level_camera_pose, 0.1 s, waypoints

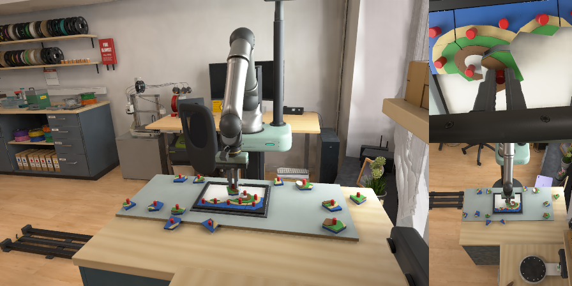R 40 465 916, 0 100 0, -97 0 25, 10. Base. Camera 544, -2 31 95, 100 6 0
R510616479500600500403500525010 B500500500

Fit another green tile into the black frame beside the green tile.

R510617479500600500403500525000
